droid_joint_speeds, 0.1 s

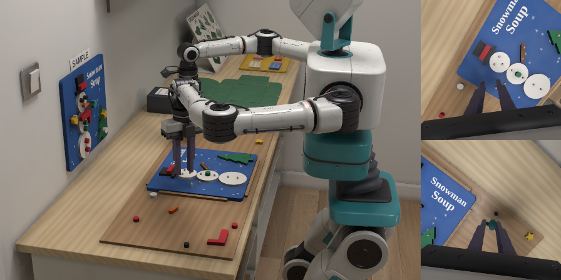R joints 88 41 -90 77 89 -89 9, 554 -270 882, 1 0 -100, 45 -89 0, 27. L joints 88 24 -90 88 88 -89 12, 490 87 875, 0 0 -100, -78 -62 0, 31. Torso joints 329. Base. Camera 132 1714 1701, 15 -90 -40, -98 -17 1

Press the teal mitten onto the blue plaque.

[-0.03, -0.20, 0.06, 0.55, -0.06, -0.06, 2.18, 0.81, -0.04, 0.07, 0.05, -0.81, 0.01, 0.00, -2.31, 0.76, -0.002, 0.000, 0.000, 0.00]
